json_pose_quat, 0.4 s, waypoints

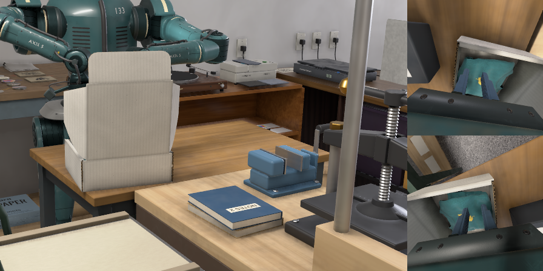R 481 -141 87, 10 10 -99, -99 4 -10, 28. L 487 -27 86, 10 -11 -99, 99 -4 10, 28. Base. Camera 2058 -593 561, -86 43 -27, 44 90 4
{"right": {"position": [0.481, -0.141, 0.087], "rotation": [0.071, -0.694, 0.716, 0.002], "gripper": 0.028}, "left": {"position": [0.487, -0.027, 0.086], "rotation": [0.074, 0.722, 0.688, -0.003], "gripper": 0.028}, "base": [0.000, 0.000, 0.000]}

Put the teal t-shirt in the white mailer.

{"right": {"position": [0.510, -0.164, 0.154], "rotation": [0.075, -0.694, 0.716, -0.003], "gripper": 0.031}, "left": {"position": [0.518, -0.006, 0.153], "rotation": [0.081, 0.721, 0.688, 0.006], "gripper": 0.030}}
